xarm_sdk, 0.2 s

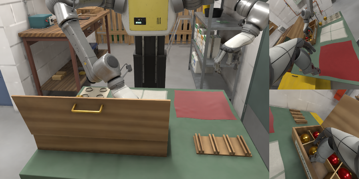R 695 -10 60, -10 15 -98, 77 63 2, 31, tips 13 18 134, 16 83 135, 7 47 80, -11 44 71. L 503 347 201, 0 0 -100, -46 89 -1, 68, tips 12 -9 134, 26 -93 136, 7 -93 135, -11 -44 71. Base. Camera 1345 72 539, -88 -12 -47, -11 99 -3
right.set_servo_cartesian([694.7, -10.1, 60.0, 179.1, -10.1, 129.5])
right.set_gripper_position(255)
right.move_thumb(13.2, 17.7, 133.9)
right.move_index(16.2, 83.2, 135.5)
right.move_middle(6.8, 46.8, 79.9)
right.move_ring(-10.8, 43.6, 71.0)
left.set_servo_cartesian([503.3, 346.9, 201.1, -179.7, 0.1, -152.6])
left.set_gripper_position(559)
left.move_thumb(11.7, -8.8, 134.3)
left.move_index(25.7, -93.1, 135.5)
left.move_middle(7.1, -93.4, 135.4)
left.move_ring(-10.8, -43.8, 71.3)
base.move(0.0, 0.0, 0.0)

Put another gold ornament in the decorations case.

right.set_servo_cartesian([692.8, -12.4, 94.6, 179.1, -10.1, 129.6])
right.set_gripper_position(242)
right.move_thumb(13.2, 18.8, 133.9)
right.move_index(16.2, 81.5, 135.5)
right.move_middle(6.8, 46.8, 79.8)
right.move_ring(-10.7, 43.5, 70.9)
left.set_servo_cartesian([502.9, 346.9, 201.2, -179.7, 0.1, -152.6])
left.set_gripper_position(560)
left.move_thumb(11.8, -9.2, 134.3)
left.move_index(25.7, -92.7, 135.5)
left.move_middle(7.0, -92.9, 135.4)
left.move_ring(-10.8, -43.8, 71.4)
base.move(0.1, 0.1, 0.0)
